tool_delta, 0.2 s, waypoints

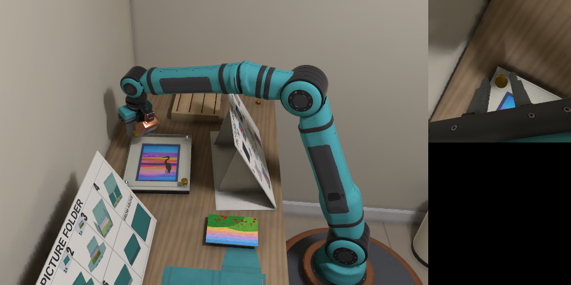R -250 940 1263, -11 99 12, 76 0 65, 34. Base. Camera 1001, 3 61 79, 100 -4 0

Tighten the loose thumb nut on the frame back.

R500500502501497495499 B500500500
